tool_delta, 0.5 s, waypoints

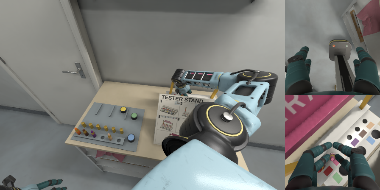R 292 550 573, 42 85 31, 58 0 -81, 0, tips 19 -9 129, 19 8 129, -19 13 131, -19 -13 131. L -351 546 13, 0 100 0, 64 0 77, 112, tips 19 66 131, 19 -66 131, -19 -66 131, -19 66 131. Base. Head -50 45. Camera 666, 0 70 71, 100 0 0

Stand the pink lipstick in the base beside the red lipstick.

R495499508501500500499t500500500i500500500m500494498r500507498 B500500500
